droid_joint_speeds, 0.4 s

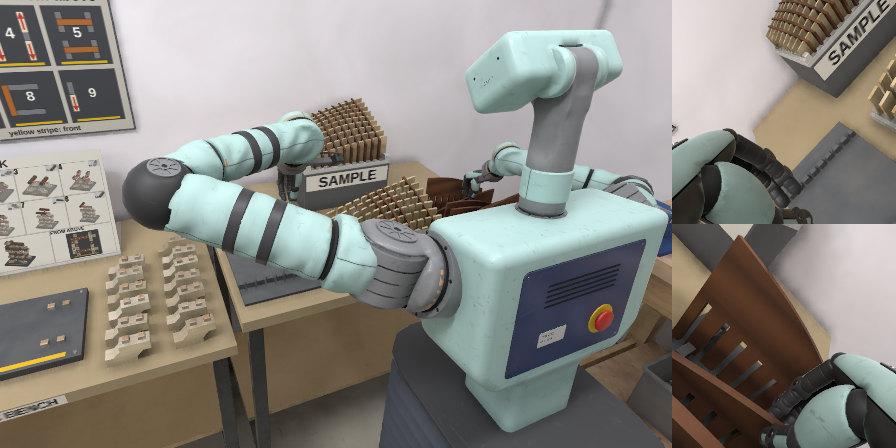R joints 42 72 -33 101 72 -71 61, 566 -368 64, 5 0 -100, 100 -6 5, 2, tips 13 33 105, 18 47 106, 3 48 105. L joints 97 90 -74 131 98 -84 93, 461 241 221, 1 0 -100, -100 0 -1, 12, tips 13 -27 105, 18 -51 105, 3 -52 105. Torso joints 232. Base. Camera -317 493 658, 77 -36 -52, -40 -91 4

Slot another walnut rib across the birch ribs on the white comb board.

[0.01, 0.01, 0.01, 0.01, 0.02, -0.02, 0.01, 0.99, 0.000, 0.000, 0.000, 0.000, 0.000, 0.000, 0.000, 0.000, 0.000, 0.00, 0.00, 0.00, 0.00, 0.00, 0.00, 0.00, 0.85, 0.000, 0.000, 0.000, 0.000, 0.000, 0.000, 0.000, 0.000, 0.000, 0.000, 0.000, 0.000, 0.000]
